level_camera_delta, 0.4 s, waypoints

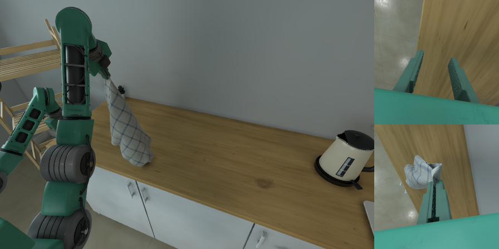R -320 326 696, -3 88 48, 41 -42 81, 2. L -633 665 751, 3 100 9, 35 -10 93, 48. Base. Camera 1655, -2 63 77, 100 3 0

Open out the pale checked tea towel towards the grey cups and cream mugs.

R453418525512504502498 L500500500500500500500 B500500500
